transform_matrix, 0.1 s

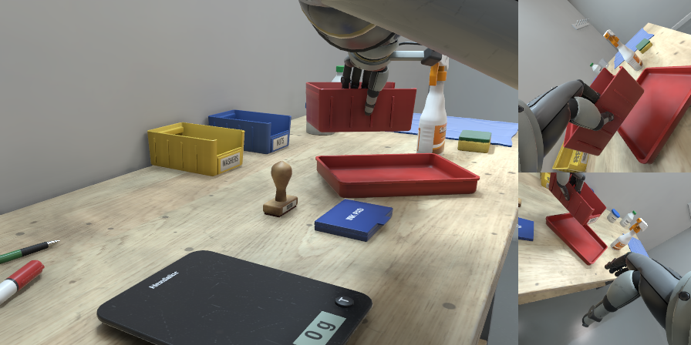R 534 24 171, 0 0 -100, 100 0 0, 81, tips 13 -10 103, 18 89 104, 3 89 105, -11 90 102, -24 88 86. L 721 228 147, 32 -4 -95, -85 42 -31, 0, tips 15 -35 103, 17 -45 105, 4 -42 104, -10 -39 101, -24 -41 92. Camera -37 602 277, 93 -24 -28, -25 -97 1
right matrix: 0.000 1.000 0.000 0.534 1.000 0.000 -0.001 0.024 -0.001 0.000 -1.000 0.171; gripper: 0.081; thumb: 0.013 -0.010 0.103; index: 0.018 0.089 0.104; middle: 0.003 0.089 0.105; ring: -0.011 0.090 0.102; little: -0.024 0.088 0.086
left matrix: -0.415 -0.851 0.322 0.721 -0.905 0.424 -0.044 0.228 -0.099 -0.310 -0.946 0.147; gripper: 0.000; thumb: 0.015 -0.035 0.103; index: 0.017 -0.045 0.105; middle: 0.004 -0.042 0.104; ring: -0.010 -0.039 0.101; little: -0.024 -0.041 0.092

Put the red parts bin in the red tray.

right matrix: 0.001 1.000 0.000 0.534 1.000 -0.001 0.000 0.024 0.000 0.000 -1.000 0.171
left matrix: -0.428 -0.842 0.330 0.723 -0.898 0.436 -0.053 0.179 -0.099 -0.319 -0.943 0.133; thumb: 0.013 -0.068 0.082; index: 0.015 -0.020 0.089; middle: 0.004 -0.032 0.097; ring: -0.009 -0.034 0.099; little: -0.024 -0.042 0.092
